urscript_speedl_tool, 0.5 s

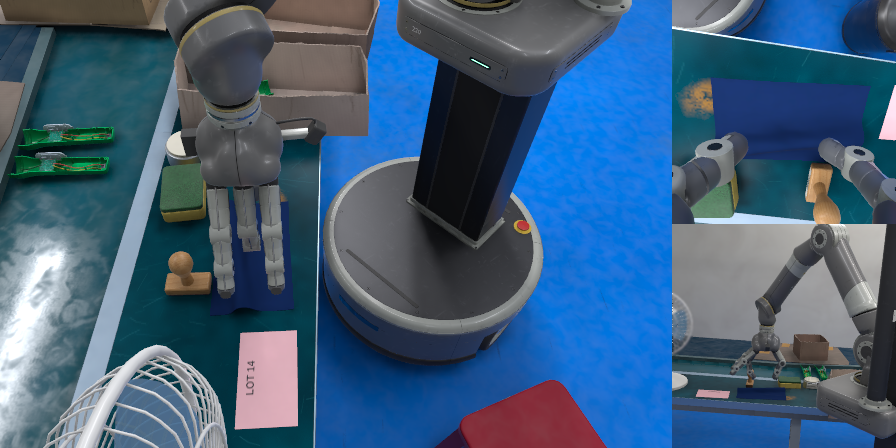R -108 564 461, 0 100 0, 10 0 -100, 63, tips 0 -44 175, 30 124 157, 0 42 178, -30 124 157. Camera 653, 1 79 62, 100 -1 0

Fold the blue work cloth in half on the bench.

speedl(in_tool([-0.020, 0.009, 0.067, 0.00, 0.00, 0.00]), a=5)
rq_move(148)
set_thumb([0.000, 0.000, 0.000])
set_index([0.000, 0.000, 0.000])
set_middle([0.000, 0.000, 0.000])
set_ring([0.000, 0.000, 0.000])
